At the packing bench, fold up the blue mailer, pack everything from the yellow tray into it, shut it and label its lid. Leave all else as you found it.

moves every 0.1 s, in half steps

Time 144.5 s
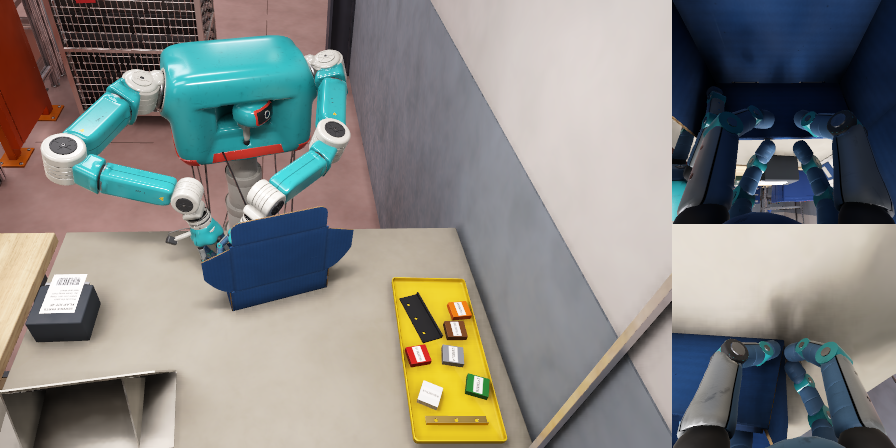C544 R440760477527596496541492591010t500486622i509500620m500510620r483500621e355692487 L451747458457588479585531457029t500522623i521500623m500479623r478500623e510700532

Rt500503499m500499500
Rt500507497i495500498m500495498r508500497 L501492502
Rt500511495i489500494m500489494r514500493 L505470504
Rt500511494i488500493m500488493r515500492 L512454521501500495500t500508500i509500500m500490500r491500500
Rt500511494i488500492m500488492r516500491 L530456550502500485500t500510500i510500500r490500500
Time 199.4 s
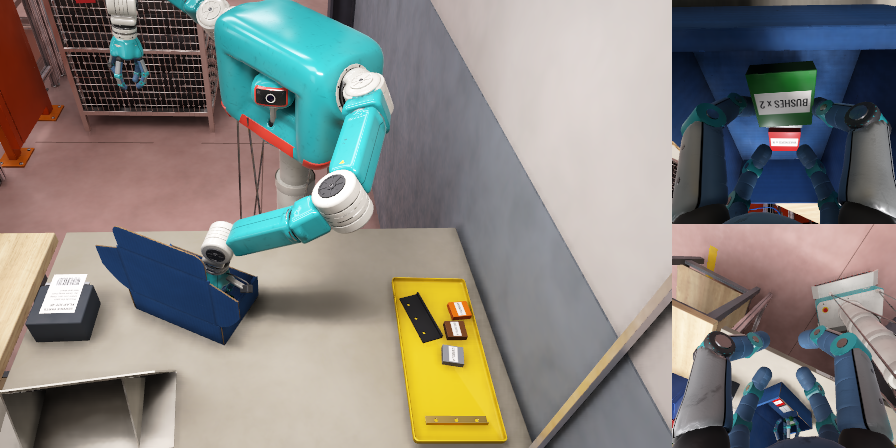C544 R371685566490599490597507476039t500474623i527500623m500526623r474500623e367631644 L440753440475596511534520408052t500539623i539500623m500473621r472500621e515662428

L500544496i494500499m500495501r495500501
L502530499t500496499i495500499m500498500r498500500
L501514502t500498500i498500500m500501500r501500500
Lt500501500i501500500
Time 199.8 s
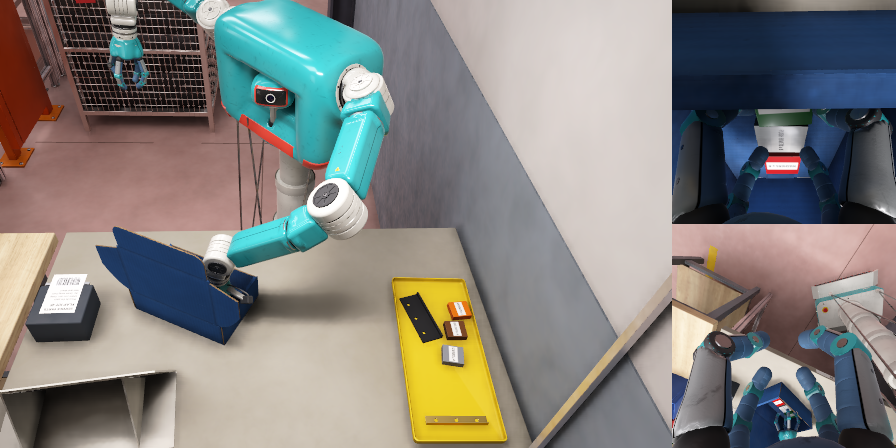C544 R371685566490599490597507476039t500474623i527500623m500526623r474500623e367631644 L440761439474596511534520408056t500539623i539500623m500470622r469500622e513667429

Lt500502500i502500500m500500499r500500499
Lt500503500i503500500m500498500r498500500
L502498499t500504500i504500500m500496500r496500500
Lt500509500i509500500m500485501r485500501
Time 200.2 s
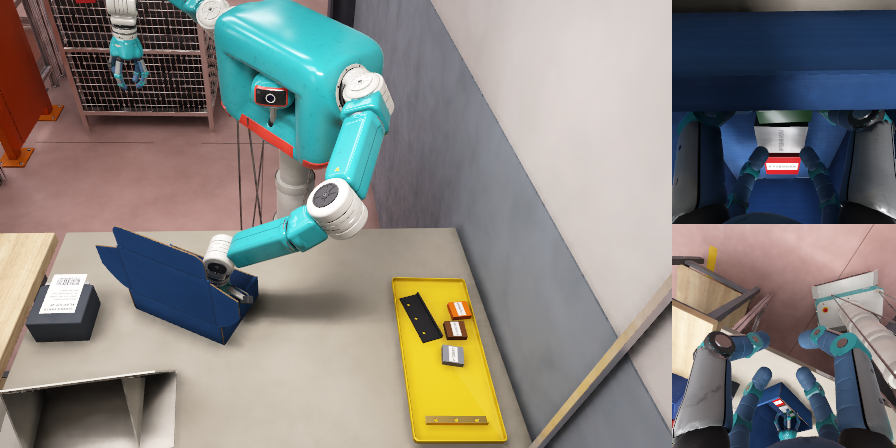C544 R371685566491599490597507476039t500474623i527500623m500526623r474500623e367631644 L440761439474596511534519408060t500543623i543500623m500469621r468500621e513667429

Lt500506500m500485502r485500502
Lt500503500i504500500m500487501r488500501
Li499500500m500493501
Li499500500r497500500
